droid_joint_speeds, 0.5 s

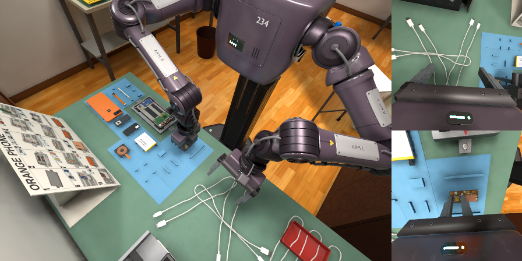R joints 89 11 -113 99 -68 -5 86, 392 -4 16, 1 0 -100, -100 -2 -1, 20. L joints 32 61 -31 126 -84 -29 134, 451 224 125, 40 -15 -91, -3 -99 15, 110. Torso joints 746. Base. Camera 676 269 719, -43 -35 -83, -69 72 6

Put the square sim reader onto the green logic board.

[0.01, 0.01, 0.01, 0.01, -0.01, 0.00, 0.01, 0.93, 0.00, 0.00, 0.00, 0.00, 0.00, 0.00, 0.00, 0.00, 0.000, 0.000, 0.000, 0.000]
